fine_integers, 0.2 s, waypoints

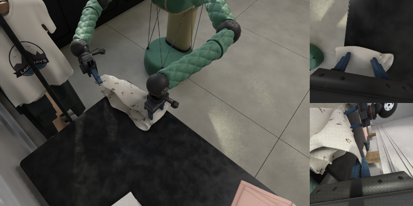R 1029 379 952, 24 94 -23, 5 22 97, 4. L 931 640 858, 0 -1 -100, 100 0 0, 63. Camera 1302 955 1680, -41 -36 -84, -68 74 2
102916,37939,95214,2824,23312,18472,425,93060,64035,85794,22138,22205,-71,6298

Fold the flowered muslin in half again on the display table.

102726,37337,94243,2744,23281,18507,639,92994,64154,85477,22192,22215,10,6305
